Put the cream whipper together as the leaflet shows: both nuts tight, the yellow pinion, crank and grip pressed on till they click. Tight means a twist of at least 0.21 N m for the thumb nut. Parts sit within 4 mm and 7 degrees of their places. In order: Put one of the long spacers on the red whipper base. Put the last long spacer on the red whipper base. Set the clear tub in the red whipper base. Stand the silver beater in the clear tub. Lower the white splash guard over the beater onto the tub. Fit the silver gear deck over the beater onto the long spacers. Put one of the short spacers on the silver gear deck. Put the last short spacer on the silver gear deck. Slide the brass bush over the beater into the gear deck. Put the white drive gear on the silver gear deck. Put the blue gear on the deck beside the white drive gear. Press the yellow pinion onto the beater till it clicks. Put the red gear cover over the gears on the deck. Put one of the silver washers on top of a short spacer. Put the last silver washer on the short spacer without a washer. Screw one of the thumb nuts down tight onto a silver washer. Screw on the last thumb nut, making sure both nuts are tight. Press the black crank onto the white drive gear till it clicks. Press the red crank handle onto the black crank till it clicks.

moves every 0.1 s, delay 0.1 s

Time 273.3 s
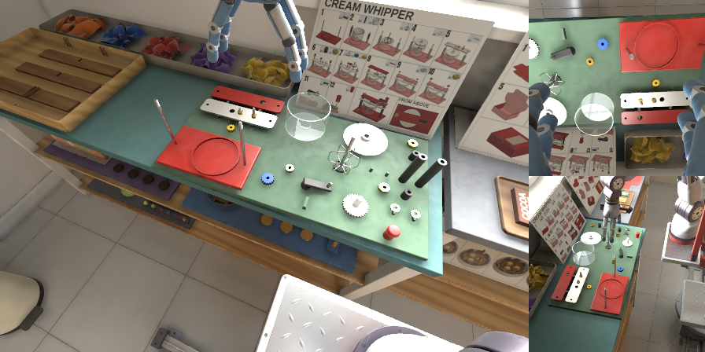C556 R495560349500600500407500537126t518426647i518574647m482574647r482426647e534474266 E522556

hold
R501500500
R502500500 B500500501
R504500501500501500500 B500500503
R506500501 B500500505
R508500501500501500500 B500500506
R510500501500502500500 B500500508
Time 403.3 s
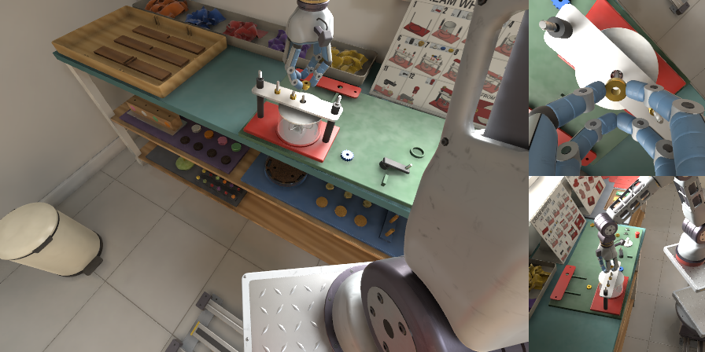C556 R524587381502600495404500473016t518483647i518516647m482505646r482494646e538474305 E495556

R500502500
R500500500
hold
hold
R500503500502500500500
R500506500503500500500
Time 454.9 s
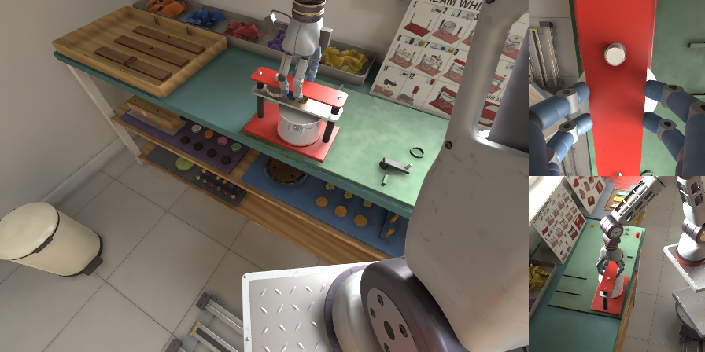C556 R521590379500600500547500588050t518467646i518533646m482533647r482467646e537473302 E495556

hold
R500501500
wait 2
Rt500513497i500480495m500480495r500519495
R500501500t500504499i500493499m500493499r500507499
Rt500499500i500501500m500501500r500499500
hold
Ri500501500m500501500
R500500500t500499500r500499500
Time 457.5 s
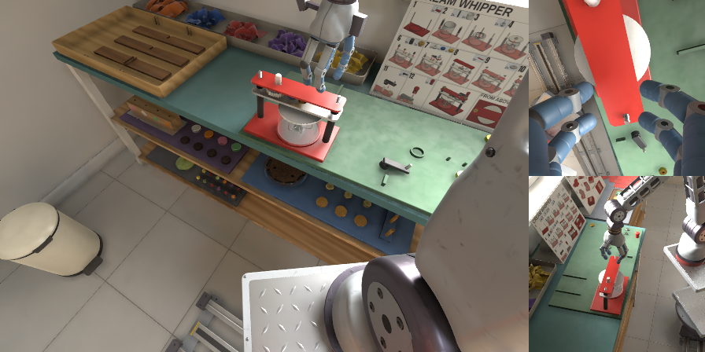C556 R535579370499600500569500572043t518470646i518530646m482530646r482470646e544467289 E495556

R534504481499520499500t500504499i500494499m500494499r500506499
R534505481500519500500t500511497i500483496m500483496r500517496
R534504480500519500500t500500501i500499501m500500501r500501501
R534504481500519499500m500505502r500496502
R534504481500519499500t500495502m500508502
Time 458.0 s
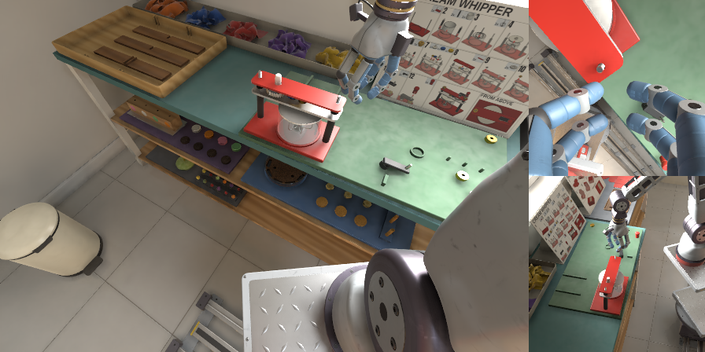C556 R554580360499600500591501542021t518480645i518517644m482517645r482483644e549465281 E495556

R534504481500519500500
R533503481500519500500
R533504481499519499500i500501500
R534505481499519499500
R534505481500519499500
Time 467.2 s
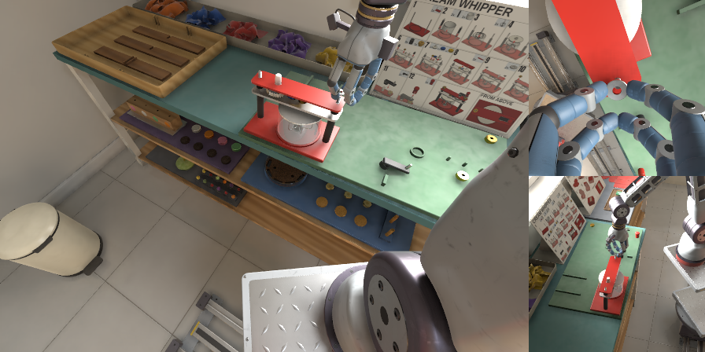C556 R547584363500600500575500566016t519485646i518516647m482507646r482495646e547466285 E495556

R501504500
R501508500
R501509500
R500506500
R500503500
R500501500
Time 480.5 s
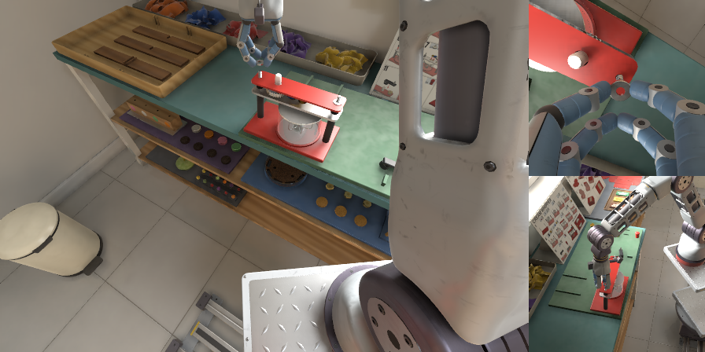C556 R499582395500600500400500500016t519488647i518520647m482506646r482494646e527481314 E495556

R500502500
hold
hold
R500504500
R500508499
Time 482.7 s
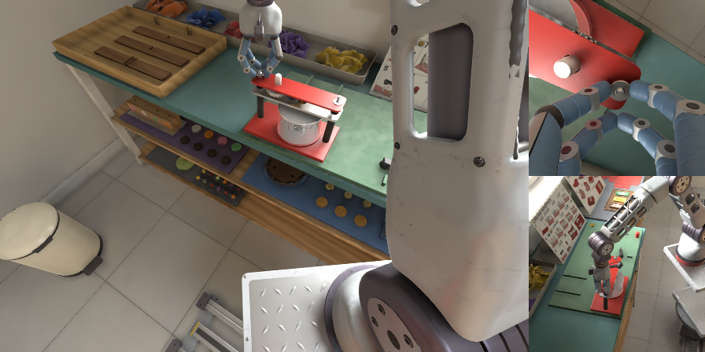C556 R499589395500600500400500500016t518488647i518520647m482507646r482494646e526483316 E495556

R500493500t500498500i500502500
R500489500t500495500i500505500m500505500r500495500
R500488500t500492500i500508500m500512500r500488500
R500492500t500490500i500510500m500515501r500484501
Ri500507500m500512501
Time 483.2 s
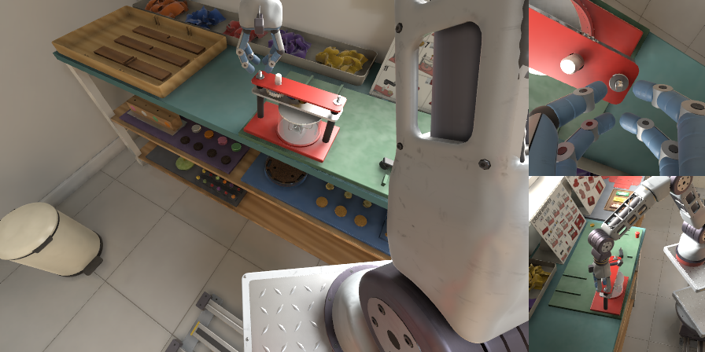C556 R499585395500600500400500500027t518482647i518525647m482512646r482488646e527482314 E495556

R500500500i500503500
Ri500499500m500503500
R500499500t500502500i500498500m500498500r500503500
R501492500t500505500i500495500m500496500
R505484498i500492500
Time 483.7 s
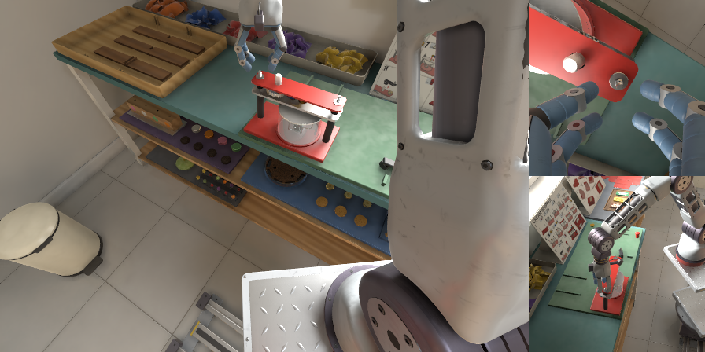C556 R499584395500600500400500500039t518475647i518531647m482524647r482476647e527482314 E495556

R516478493i500495500
R528475487i500495500
R539481483500499500500i500495500
R545492480
R548501478
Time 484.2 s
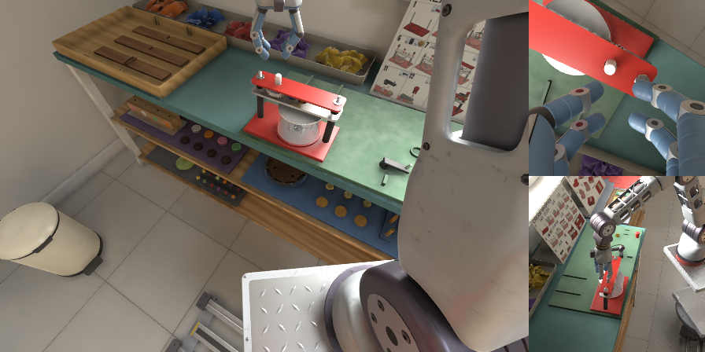C556 R510573390500600500400500499027t518480647i518523647m482520647r482480647e534475305 E495556

R548505477500499499500
R547509478
R547511478499499500500
R548512478499499500500
R548511478500499499500
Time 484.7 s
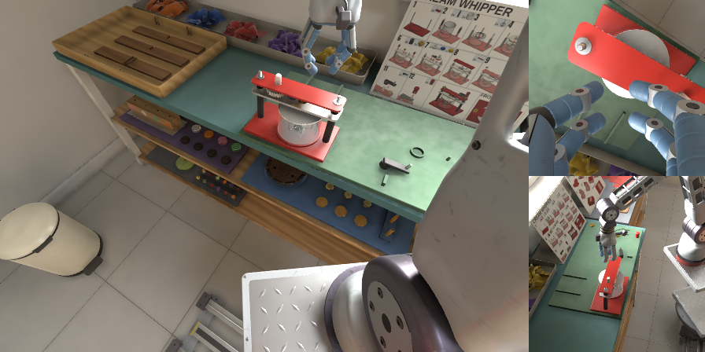C556 R536577378499600500400499497024t518480647i518520647m482520647r482480647e544470295 E495556

R547510478500499499500
R547510479
R548510479500499499500
R548511478
R547511478500499499500
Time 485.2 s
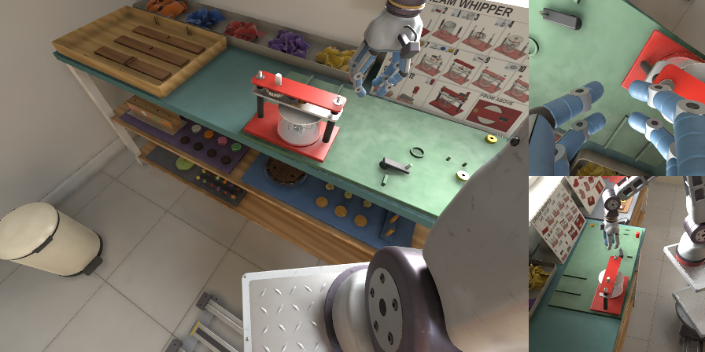C556 R562582366500600500400500496024t518480647i518520647m482520647r482480647e552467288 E495556

R547511479
R547511478499499499500
R547512478
R547512479500499500500
R547511479
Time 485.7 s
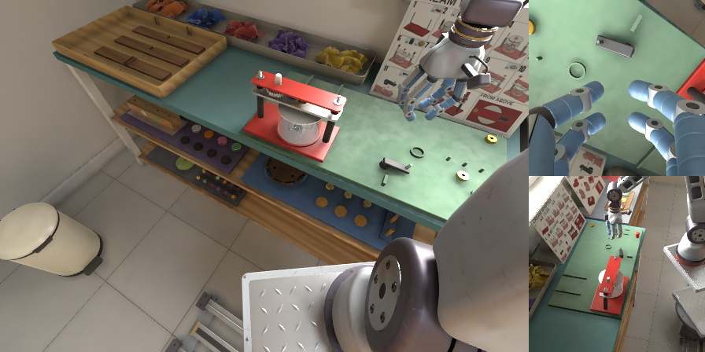C556 R588589354500600500400500494024t518480647i518520647m482520647r482480647e560467286 E495556

R546513479500499499500
R545516480
R544520480499499499500
R543524481
R538530483500499499500
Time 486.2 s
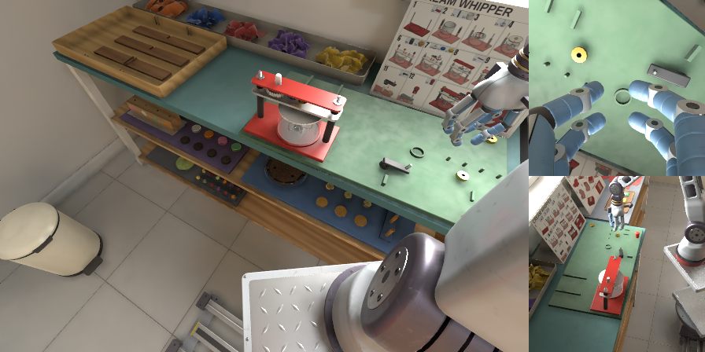C556 R613597343499600500400499492024t518480647i518520647m482520647r482480647e572470288 E495556

R531534486
R519534491
R509531496
R503523498
R501514500
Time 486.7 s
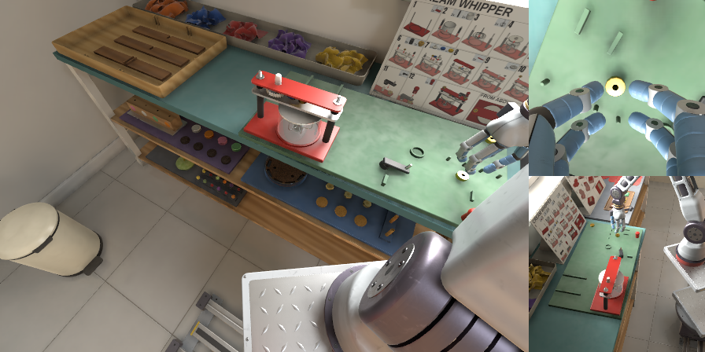C556 R627614337500600500400500491024t518480647i518520647m482520647r482480647e586478295 E495556

R500506500
hold
hold
hold
R500505500
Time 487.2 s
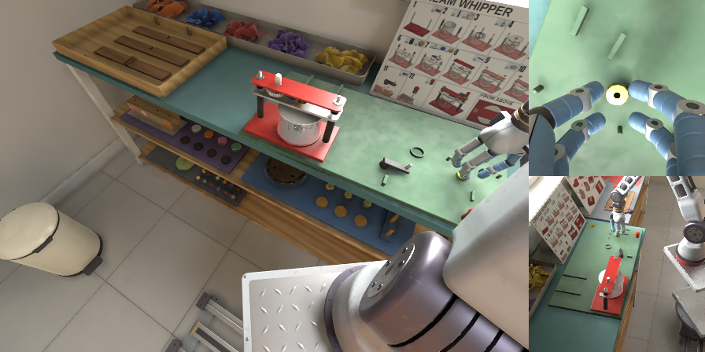C556 R628618337500600500400500491024t518480647i518520647m482520647r482480647e588479297 E495556

R499509500
R499513499
R500514499
R500511499
R500506500
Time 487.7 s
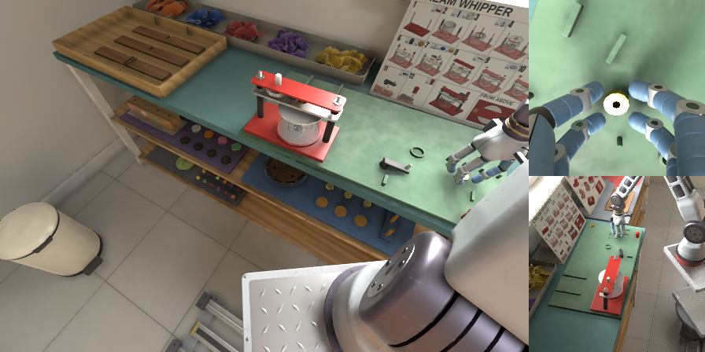C556 R627624336500600500400500491024t518480647i518520647m482520647r482480647e590482299 E495556

R500503500
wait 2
Rt500502500i500498500m500498500r500502500
Rt500505500i500495500m500495500r500506500
Rt500505500i500495500m500495500
Rt500505500i500495500m500495500r500506500
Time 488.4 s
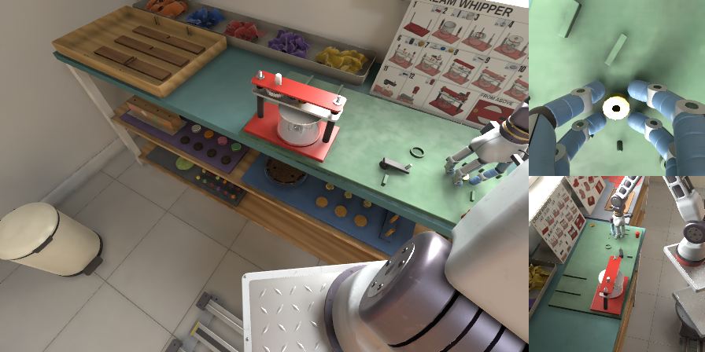C556 R627625336500600500400500491020t518482647i518518647m482518647r482481647e591482300 E495556

Rt500505500i500495500m500495500r500506500
Rt500505500i500495500m500495500r500506500
Rt500505500i500495500m500495500r500506500
Rt500505500i500494500m500495500r500506500
Rt500506500i500494500m500495500r500507499
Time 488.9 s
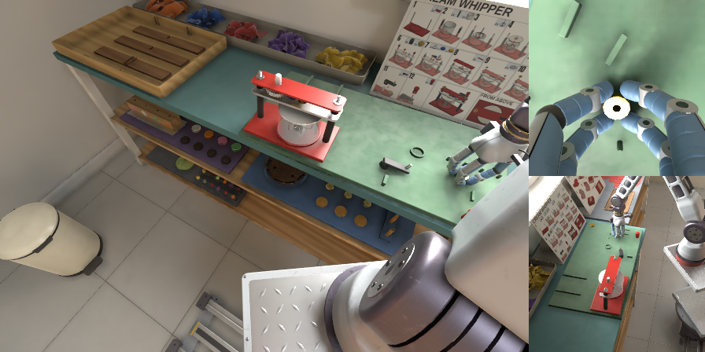C556 R627625336500600500400500491005t519490647i518511647m482511647r482489647e591482300 E495556

Rt500503498i500496498m500496498r500506497
Rt500506497i500490495m500490495r500512494
Rt500509494i500485491m500484491r500517491
Rt500510495i500485492m500484492r500517492
Rt499510495i500485493m500485493
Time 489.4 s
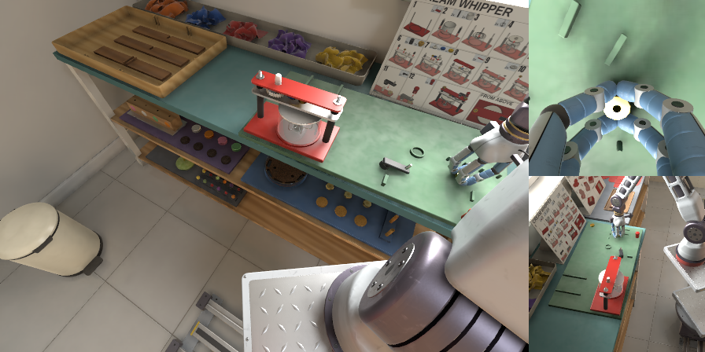C556 R627625336500600500400500491000t519494646i518506646m482507645r482495645e591483300 E495556

hold
R500499500
R500495500i500486493
R500492500
R500491499
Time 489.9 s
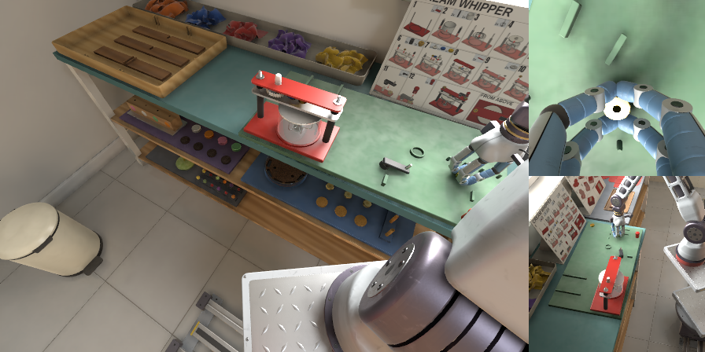C556 R627624336500600500400500491000t519494645i518506645m482506645r482495646e591482300 E495556

R500493499
R500496500
hold
hold
hold
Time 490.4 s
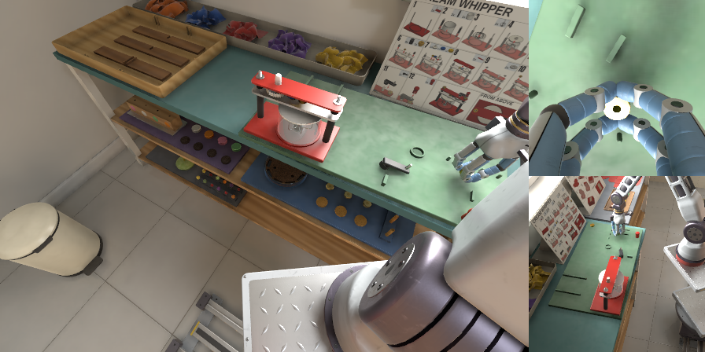C556 R627621336500600500400500491000t519494645i518506645m482506645r482495646e589481298 E495556

R498492501500498500500
R494484502500497500500
R482477506500492500500
R471473511500487500500
R463473514500484500500
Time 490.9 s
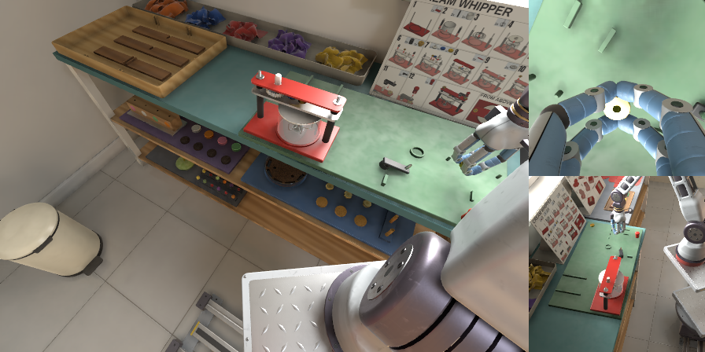C556 R622614338500600500402500482000t519494645i518506645m482506645r482495646e584477296 E495556

R459476515500483501500
R458478515500482501500
R459478515500482500500
R459479515500482500500
R458479515500482501500
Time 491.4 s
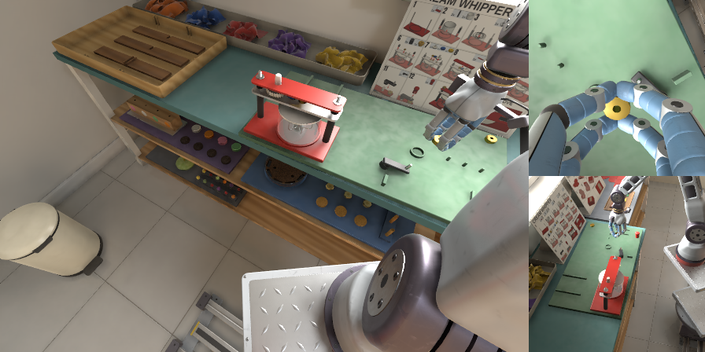C556 R600601346501600500413501451000t519494645i518506645m482506645r482495646e568470290 E495556

R458479515500482501500
R459479515500482501500
R459479515500482501500
R458478515500482501500
R458478515500482500500
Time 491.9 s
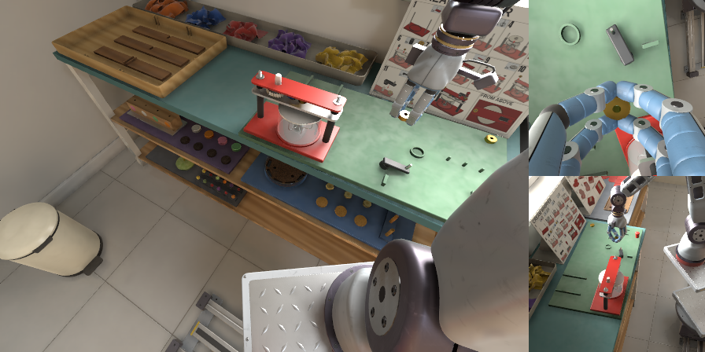C556 R577589354501600500434501425000t519494645i518506645m482506645r482495646e557467285 E495556

R458479516500482500500
R458480516500482501500
R458481515500482501500
R461484514500483501500
R465489512500485501500
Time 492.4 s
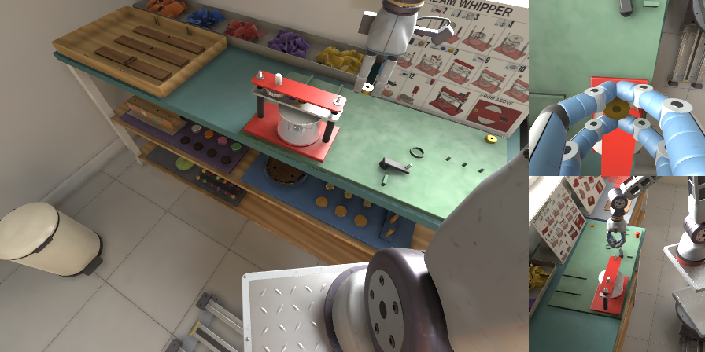C556 R554578363501600500464501407000t519494645i518506645m482506645r482495646e549465282 E495556

R475500508500489501500
R485511505500494501500
R494515503
R498512501500499500500
hold
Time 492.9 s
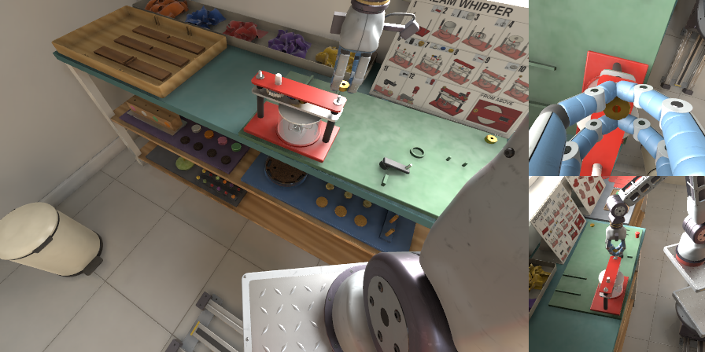C556 R544581366500600500477500403000t519494645i518506645m482506645r482495646e546467286 E495556

R500502500
hold
hold
R500503500501500501500
R500507500501500502500
R500508499501500501500
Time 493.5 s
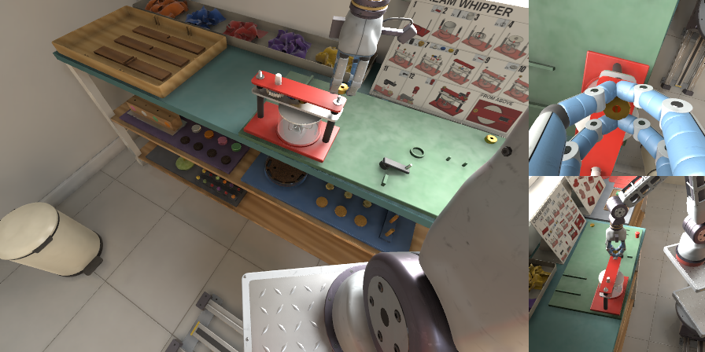C556 R544582366500600501477501403000t519494645i518506645m482506645r482495646e546467287 E495556

R500507500
R500505500
R500504500
hold
hold
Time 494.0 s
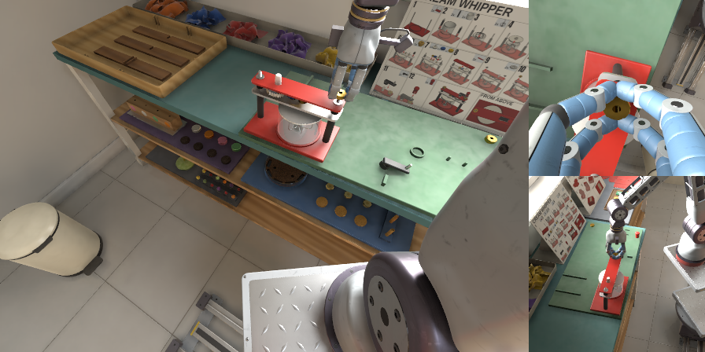C556 R544586366499600501477501403000t519494645i518506645m482506645r482495646e547467289 E495556

hold
R500501500
R500503500
R500504501
R500503501
hold
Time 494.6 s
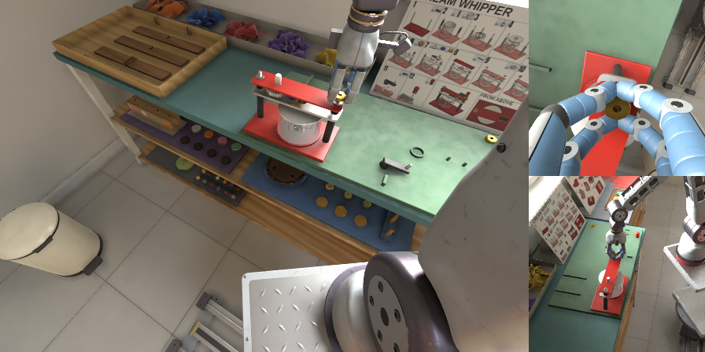C556 R544587366499600501477501403000t519495645i518506645m482506645r482495645e546468289 E495556

R500501500
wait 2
R500501501500504501500t500516491i500476486m500476486r500524486
R500501501500511501500t500524485i500465476m500465476r500535475
R500501500500530500500t500525484i500465475m500464475r500535474
R500500500500548500500
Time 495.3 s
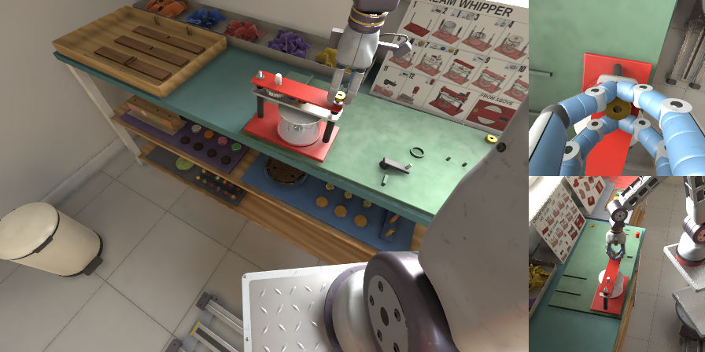C556 R544587366498600502465501406000t519495645i518505645m482505645r482498644e547468290 E495556

R500500501500557500500t499523485m500465475r500532476
R500500501500559500500
R500500500500558500500
R500500500500558500500
R500500500500559500500
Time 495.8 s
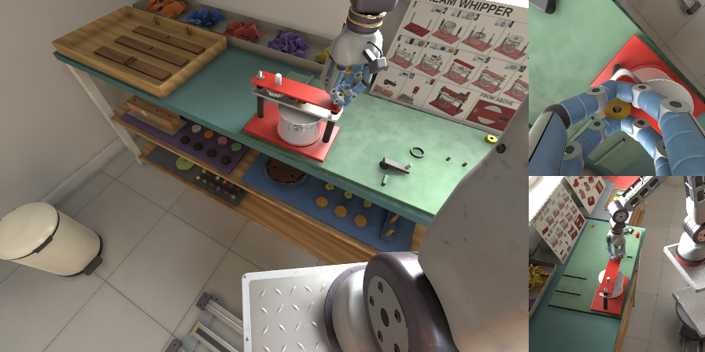C556 R544587366501600502401501485000t520496645i518504644m482506645r482499644e546468289 E495556

R500500501500559500500
R500500501500559500500
R500500500500558500500
R500500500500558500500m500464474
R500500501500559500500
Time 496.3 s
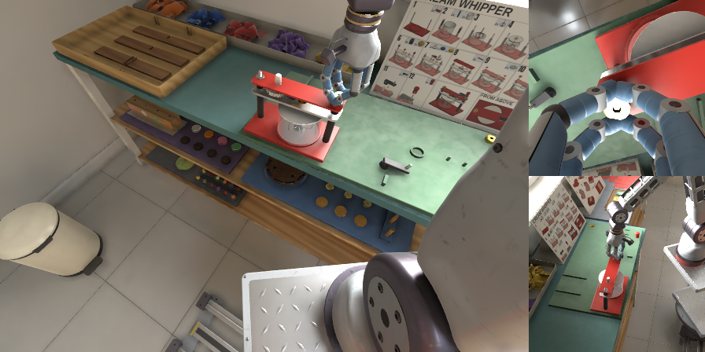C556 R544587366502600500442501581000t520496645i518503644m482506646r482499643e546468290 E495556

R500500501500559500500
R500500500500559500500t498525484
R500500500500559500500
R500500500500558500500
R500500500500558500500m500463473
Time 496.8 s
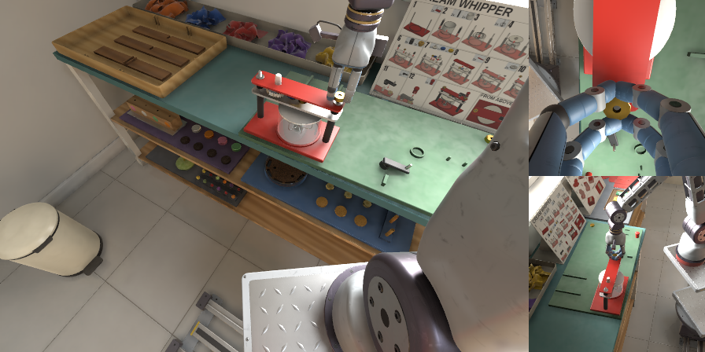C556 R544587366501600498547501588000t520495645i518504644m482506646r482500643e546468291 E495556

R500500500500559500500r500531477
R500500501500559500500
R500500501500558500500
R500500500500558500500
R500500500500559500500
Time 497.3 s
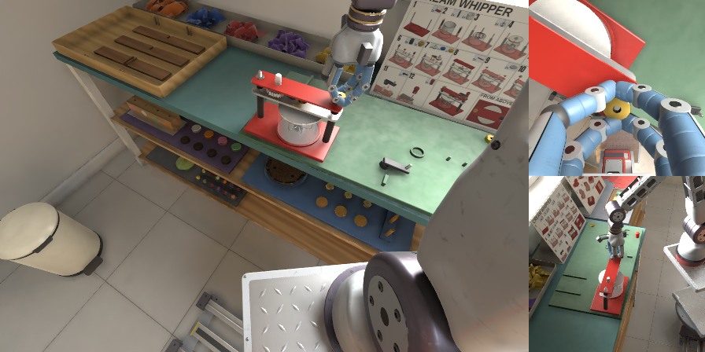C556 R544587366498600498600501499000t519495645i518504644m482506646r482500643e546468292 E495556

R500500500500559499500
R501500500500558499500
R500500500500558500500
R500500500500555500500
R500500500500534500500
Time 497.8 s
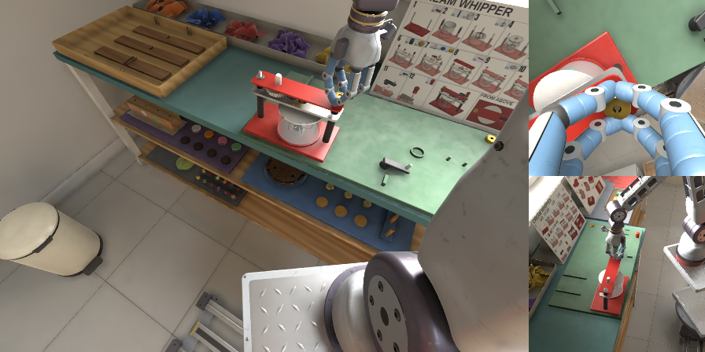C556 R544587366498600500545501411000t519495645i518504644m482506646r482500643e547468290 E495556

R500500500500512500500
hold
hold
R500500500500499500500t499525484r500530478
R500499500500498500500t499518489i500476484m500472481r500521486
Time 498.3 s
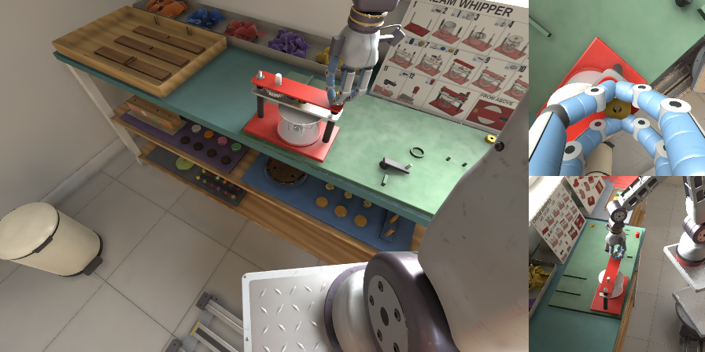C556 R544587366498600501526501403000t519495645i518504644m482507646r482500643e547468290 E495556

R500499500500498500500t499502497i500495496m500492494r500501498
R500498500500494500500t499490501i500511502m500507499r500486503
R500496500500475500500t499489502i500513503m500509501r500485504
R500493501500456500500t499489503i500514504m500511502r500484504
R500495501500447500500t500495501i500510502r500489502
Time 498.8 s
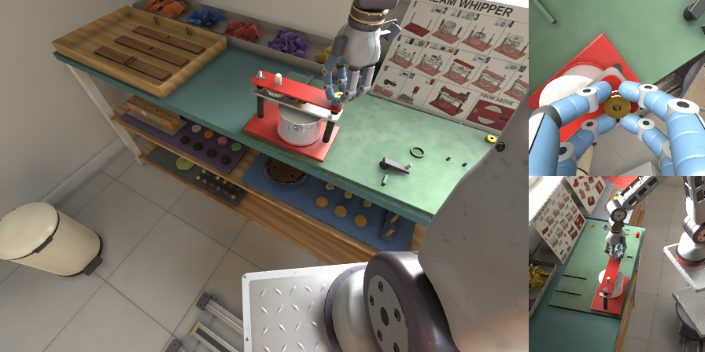C556 R544586366498600500551501414010t519486646i518512646m482512646r482488646e547468290 E495556

R500498500500445500500t500499500i500503500m500502500r500497500
R500500500500445500500i500499500
R500500500500445500500
R500500500500445500500
R500500500500445500500r500501500
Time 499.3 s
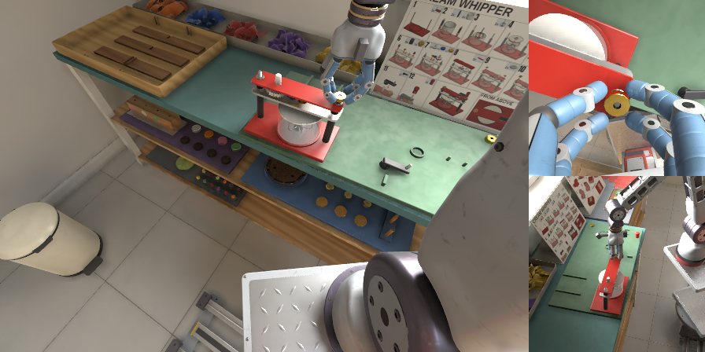C556 R544585366499600498600501499017t519484647i518516647m482516646r482483647e546468290 E495556

R500501500500446500500
R500500500500446500500
R500500500500445500500
R500500500500445500500
R500500500499445500500
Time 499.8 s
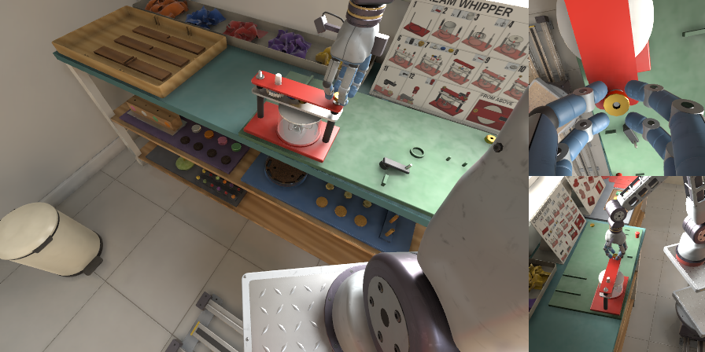C556 R544585366501600499552501585016t519484647i518516647m482516646r482484647e546468290 E495556

R500500500499445500500
R500500500500445500500
R500500500500445500500
R500500500500445500500
R500500500500445500500
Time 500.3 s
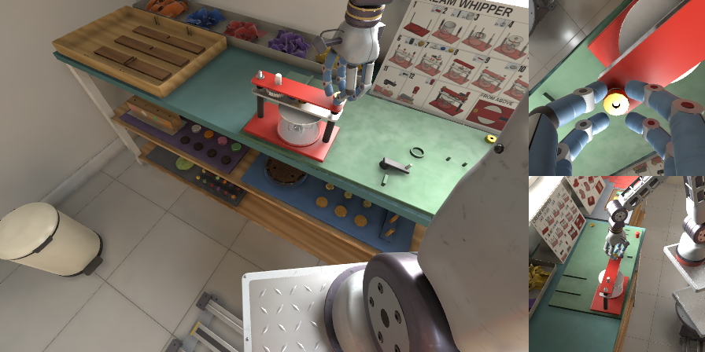C556 R544586366502600500453501588016t519484647i518516647m482516646r482484647e546468290 E495556

R500500499500446500500
R500500500500446500500
R500500500500445500500
R500500500500445500500
R500500500500445500500
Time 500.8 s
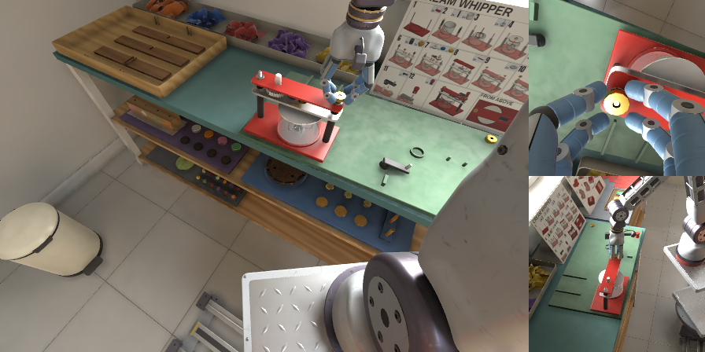C556 R544586366501600502400501505016t519484647i518516647m482516646r482484647e546467288 E495556

R500500500500445500500
R500500500500445500500
R500500500500445500500
R500500500500445500500
R500500500500449500500
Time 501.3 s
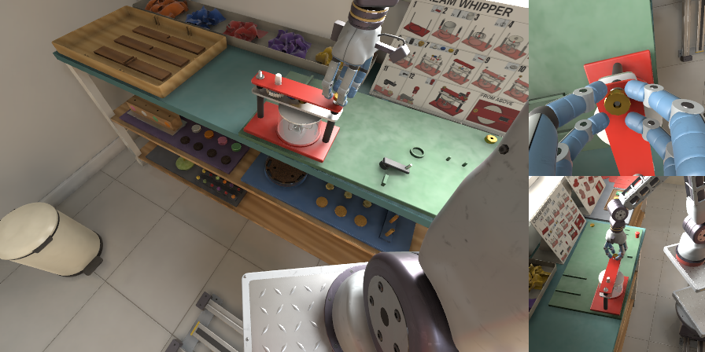C556 R544586366499600502445501417016t519484647i518516647m482516646r482484647e546467288 E495556

R500500500500468500500
hold
R500500500500498500500
hold
hold
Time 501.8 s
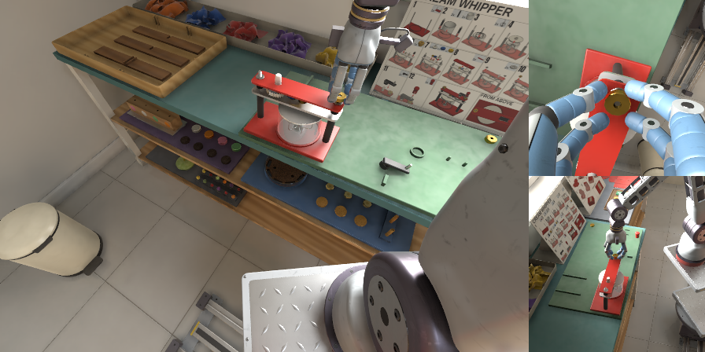C556 R544586366498600501481501402016t519484647i518516647m482516646r482484647e547467289 E495556

R501500499500501500500t500502500i500497500m500499500r500502500
R501501499t500505500i500494499m500496500r500505500
R500502500500501500500t500505500m500496500r500505500
R500502500500502500500t500505500i500494500m500495500r500505500
R500502500t500505500i500495500m500495500r500505500
